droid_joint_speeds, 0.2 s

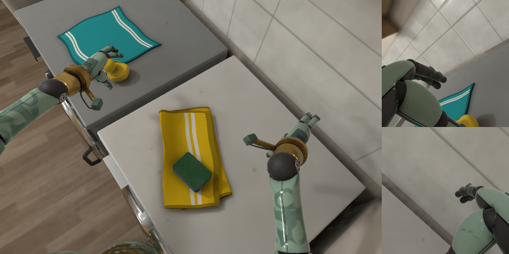R joints 146 64 45 82 70 60 -120, 494 -438 132, 33 -9 -94, 72 -61 31, 81, tips 13 -31 89, 18 110 90, 4 111 91. L joints 135 -2 17 64 -16 -7 13, 610 49 130, 43 -21 -88, -87 14 -47, 80, tips 13 7 104, 18 -86 105, 4 -85 105. Torso joints 549. Camera 191 -200 710, 44 2 -90, 15 -99 6

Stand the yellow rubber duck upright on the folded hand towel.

[0.00, 0.01, 0.00, 0.00, 0.00, 0.00, 0.00, 0.00, 0.000, 0.000, 0.000, 0.000, 0.000, 0.000, 0.000, 0.000, 0.000, -0.52, 0.00, -0.40, -0.65, -0.09, 0.19, -0.08, 0.01, 0.000, 0.000, 0.000, 0.000, 0.000, 0.000, 0.000, 0.000, 0.000, 0.000]
